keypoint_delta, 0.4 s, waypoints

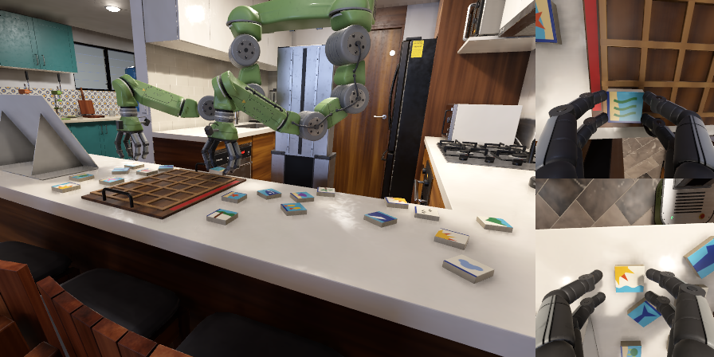R -522 217 1113, 0 100 0, 90 0 -45, 60, tips 18 -38 147, 18 38 147, -18 38 147, -18 -38 147. L -148 213 913, -9 100 -2, -90 -7 43, 47, tips 18 32 147, 18 -32 146, -18 -32 146, -18 32 146. Base. Camera 1225, 1 26 97, 100 -2 0

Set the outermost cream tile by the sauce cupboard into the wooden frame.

R505511492495501503503501499t500500500i500500501m500500501r500500501 L499516501514501496488499509t500491498i500513497m500512497r500487497 B500500500
